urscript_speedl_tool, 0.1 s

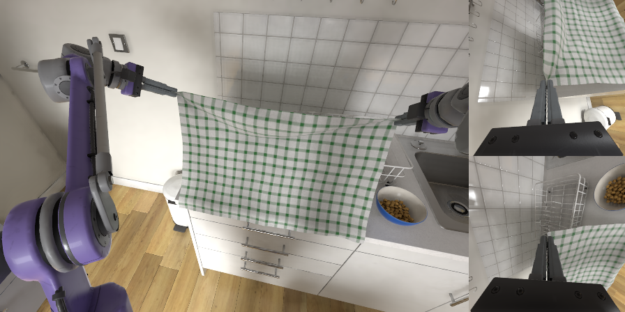R 433 341 492, 13 67 74, -15 75 -65, 2. L -188 334 633, 73 53 43, -15 75 -65, 2. Camera 707, 0 69 72, 100 0 0

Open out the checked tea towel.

speedl(in_tool([0.000, 0.000, 0.000, 0.00, 0.00, 0.00]), a=5) # right
rq_move(254) # right
speedl(in_tool([0.000, 0.000, 0.000, 0.00, 0.00, 0.00]), a=5) # left
rq_move(255) # left
